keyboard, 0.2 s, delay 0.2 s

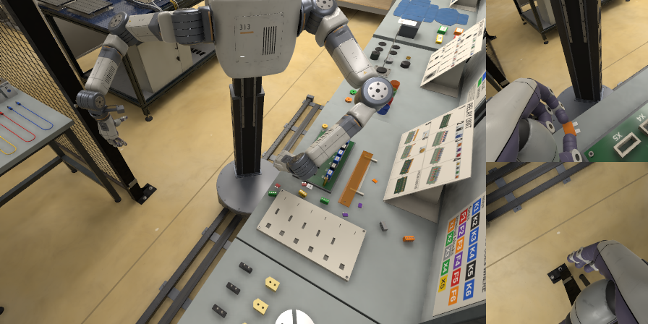R -541 809 842, 13 71 69, -12 71 -70, 96, tips 15 -12 123, 21 106 124, 4 106 125, -13 107 122, -28 104 102. L 180 851 669, 30 91 28, 68 0 -73, 6, tips 18 -31 107, 18 -61 108, 7 -44 65, -10 -43 58, -22 -41 52. Base. Camera 910, -1 78 63, 100 2 0

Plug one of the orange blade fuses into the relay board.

L> d11 s1 k4 q15 j1 x6 thumb 0 -1 0 index 1 2 -1 ring 0 0 -1 little 0 0 -1
